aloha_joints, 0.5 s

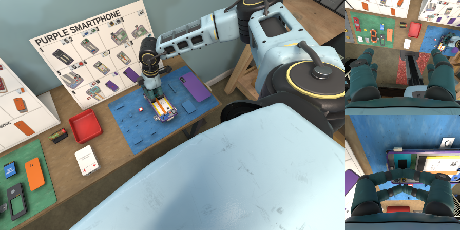R joints 76 53 -105 98 -99 60 55, 457 -224 865, 1 12 -99, -99 14 1, 0, tips 19 -5 109, 19 7 109, -19 6 109, -19 -6 109. L joints 121 28 -88 67 -70 115 -47, 508 172 1317, 0 0 -100, 0 -100 0, 112, tips 19 66 131, 19 -66 131, -19 -66 131, -19 66 131. Torso joints 780. Base. Head -40 64. Camera 102 -43 1459, 33 -28 -90, -65 -76 0
[2.106, 0.495, -1.535, 1.163, -1.228, 2.012, -0.816, 1.00, 0.019, 0.066, 0.131, 0.019, -0.066, 0.131, -0.019, -0.066, 0.131, -0.019, 0.066, 0.131, 1.331, 0.921, -1.838, 1.711, -1.720, 1.043, 0.968, 0.00, 0.019, -0.005, 0.109, 0.019, 0.007, 0.109, -0.019, 0.006, 0.109, -0.019, -0.006, 0.109, 0.780, 0.000, 0.000, 0.000, -0.705, 1.116]

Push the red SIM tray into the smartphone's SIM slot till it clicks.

[2.106, 0.496, -1.535, 1.163, -1.229, 2.012, -0.818, 1.00, 0.019, 0.066, 0.131, 0.019, -0.066, 0.131, -0.019, -0.066, 0.131, -0.019, 0.066, 0.131, 1.331, 0.795, -1.836, 1.722, -1.779, 1.087, 1.128, 0.07, 0.019, -0.013, 0.109, 0.019, 0.013, 0.109, -0.019, 0.013, 0.109, -0.019, -0.013, 0.109, 0.780, 0.000, 0.000, 0.000, -0.704, 1.115]
